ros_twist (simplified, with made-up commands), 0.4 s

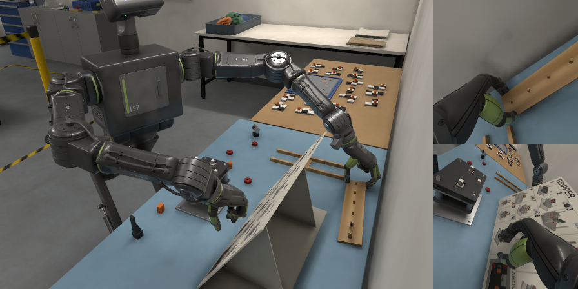R 575 -47 103, 0 0 -100, -10 99 0, 31, tips 15 24 125, 24 70 125, 6 69 125, -10 40 66, -21 39 59. L 639 471 20, 0 0 -100, -89 -45 0, 47, tips 18 -15 125, 23 -77 125, 6 -76 125, -10 -43 56, -22 -42 51. Base. Camera 1053 -429 673, -69 52 -50, 61 79 -2

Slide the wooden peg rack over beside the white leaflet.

right_twist: {linear: {x: 0.000, y: 0.000, z: 0.000}, angular: {x: 0.00, y: 0.00, z: 0.00}}
right_gripper: {position: 0.031}
right_thumb: {thumb_x: 0.000, thumb_y: 0.000, thumb_z: 0.000}
right_index: {index_x: 0.000, index_y: 0.000, index_z: 0.000}
right_middle: {middle_x: 0.000, middle_y: 0.000, middle_z: 0.000}
right_ring: {ring_x: 0.000, ring_y: 0.000, ring_z: 0.000}
right_little: {little_x: 0.000, little_y: 0.000, little_z: 0.000}
left_twist: {linear: {x: 0.026, y: -0.065, z: 0.000}, angular: {x: 0.01, y: 0.00, z: -0.06}}
left_gripper: {position: 0.031}
left_thumb: {thumb_x: -0.003, thumb_y: 0.000, thumb_z: 0.000}
left_index: {index_x: 0.000, index_y: 0.000, index_z: 0.000}
left_middle: {middle_x: 0.000, middle_y: 0.000, middle_z: 0.000}
left_ring: {ring_x: 0.000, ring_y: 0.000, ring_z: 0.000}
left_little: {little_x: 0.000, little_y: 0.000, little_z: 0.000}
cmd_vel: {linear: {x: 0.000, y: 0.000}, angular: {z: 0.000}}
